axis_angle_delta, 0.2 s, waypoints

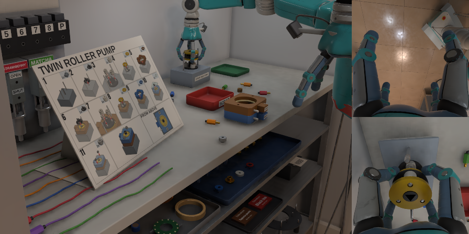R 440 -700 104, -1 -1 -100, 9 100 -1, 54, tips 0 -34 122, 34 0 123, 0 34 123, -34 0 123. L 418 280 265, 0 0 -100, 0 -100 0, 126, tips 0 73 123, 73 0 123, 0 -73 123, -73 0 123. Base. Camera 808 845 484, -18 -91 -37, -98 19 1

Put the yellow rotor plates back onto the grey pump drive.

right position: 0.0 0.0 -0.2; rotation: -0.01 0.51 0.86 0.5; gripper: 4.0; thumb: 0.0 1.2 -0.4; index: -1.9 0.0 -0.6; middle: 0.0 -1.9 -0.6; ring: 2.0 0.0 -0.7
left position: 0.1 0.0 0.0; rotation: 0.12 -0.23 -0.97 0.1
base: -0.1 0.0 -0.1
